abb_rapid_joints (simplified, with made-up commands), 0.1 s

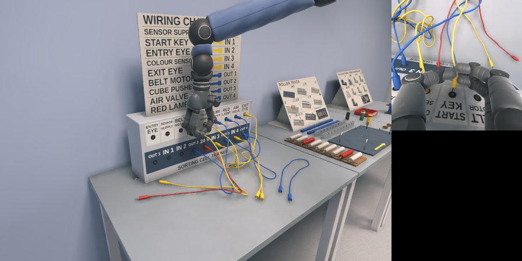R joints 87 45 -107 94 -70 -5 59, 786 -329 162, 3 -1 -100, 18 98 0, 0, tips 0 -11 158, 15 6 158, -15 11 160. Torso joints 839. Base. Camera 294 329 493, 58 -74 -36, -79 -61 -1
MoveAbsJ [87.4,45.5,-107.3,94.4,-70.1,-5.2,59.1], v10, fine, tool0;
g_MoveTo 0.0;
Set_thumb [0.0,-11.3,158.4];
Set_index [15.2,5.6,158.5];
Set_middle [-15.2,10.7,160.2];
Set_torso [838.7];
Set_base [0.0,0.0,0.0];

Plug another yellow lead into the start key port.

MoveAbsJ [87.4,45.9,-107.2,95.7,-70.3,-5.5,59.9], v60, fine, tool0;
g_MoveTo 0.2;
Set_thumb [0.0,-1.8,152.5];
Set_index [15.2,1.8,155.6];
Set_middle [-15.2,1.4,155.4];
Set_base [0.0,0.1,0.0];
